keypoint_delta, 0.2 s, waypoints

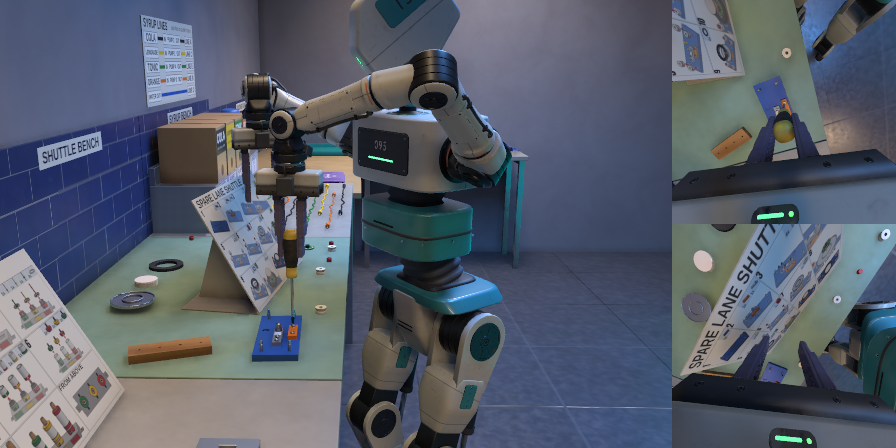R -183 316 1540, 0 100 -1, 96 0 28, 54. L -94 375 1273, 0 100 0, 98 0 -20, 29. Base. Camera 565, 0 24 97, 100 1 0

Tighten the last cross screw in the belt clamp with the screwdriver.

R500500500 L500502500472499512528499486 B500500500
